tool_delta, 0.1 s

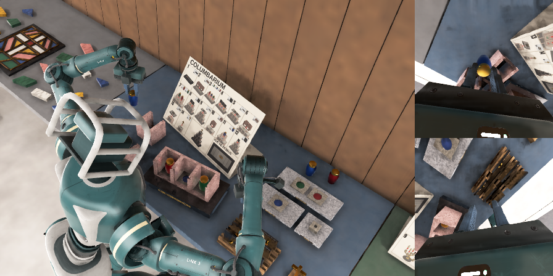R 168 1122 694, 0 100 0, 20 0 -98, 36. L -250 1122 1205, 1 100 1, 96 0 -27, 28. Base. Camera 1308, 3 75 66, 100 -4 0

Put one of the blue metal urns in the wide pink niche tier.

R493507504500500513500 L466521489501499506492
